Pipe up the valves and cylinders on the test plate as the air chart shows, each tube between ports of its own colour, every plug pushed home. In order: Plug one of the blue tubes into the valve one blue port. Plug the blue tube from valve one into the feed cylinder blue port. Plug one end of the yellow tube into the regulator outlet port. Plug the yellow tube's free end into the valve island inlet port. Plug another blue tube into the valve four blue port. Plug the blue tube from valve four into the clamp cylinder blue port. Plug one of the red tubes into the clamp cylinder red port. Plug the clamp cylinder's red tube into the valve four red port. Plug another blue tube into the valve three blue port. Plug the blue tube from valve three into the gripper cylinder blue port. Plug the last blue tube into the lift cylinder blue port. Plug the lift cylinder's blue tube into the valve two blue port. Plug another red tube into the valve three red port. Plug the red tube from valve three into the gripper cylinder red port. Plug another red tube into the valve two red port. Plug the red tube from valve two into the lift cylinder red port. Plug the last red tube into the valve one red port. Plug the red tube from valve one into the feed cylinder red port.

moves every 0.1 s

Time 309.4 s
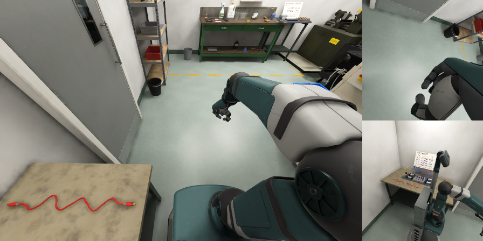C548 R557614352541590483450537578006t518532606i518562608m506544575e547532256 E500549

B497500497
B488500500
B475500501
B461500500
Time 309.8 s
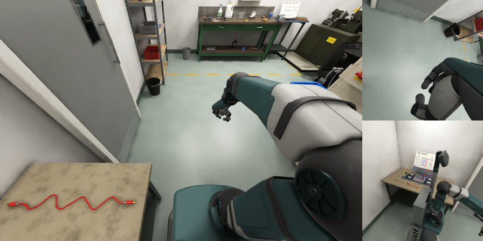C549 R557614352541590483449538578006t518532606i518562608m506544575e547532255 E500549

B450500500
B442500500
B436500500
B433500500
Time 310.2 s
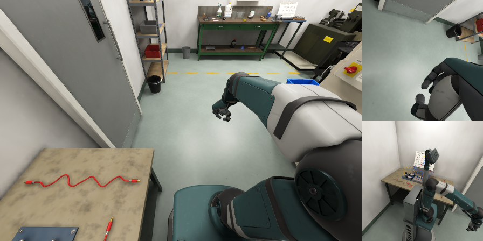C548 R557614352541590484449537578006t518532606i518562608m506544575e547532252 E500549

B433500500
B437500500
R500500501 B444500500
B453500500
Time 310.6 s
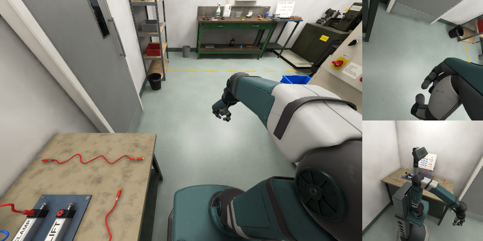C548 R557614353541590484449537578006t518532606i518562608m506544575e547532256 E500549

B464500500
B477500500
hold
B498500504
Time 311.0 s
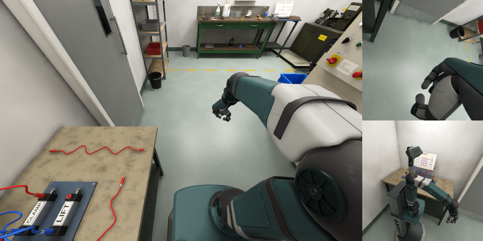C548 R557614353541590484449537578006t518532606i518562608m506544575e547532256 E500549

B501500510
B500500518
B500500525
R499500500 B500500532
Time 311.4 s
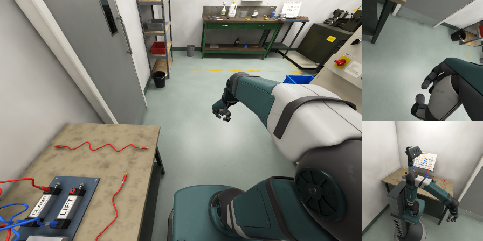C548 R557614353541590484449537578006t518532606i518562608m506544575e547532256 E500549

B501500538
B500500544
B500500550
B500500556
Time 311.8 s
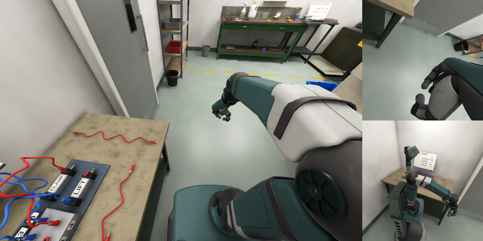C549 R557614352541590484449537578006t518532606i518562608m506544575e547532255 E500549

B500500562
B500500567
B500500572
B500500575
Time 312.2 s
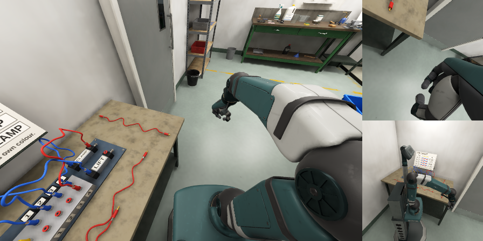C548 R557614353541590484449537578006t518532606i518562608m506544575e547532256 E500549

B500500579
R499500500 B500500582
B500500585
B500500588
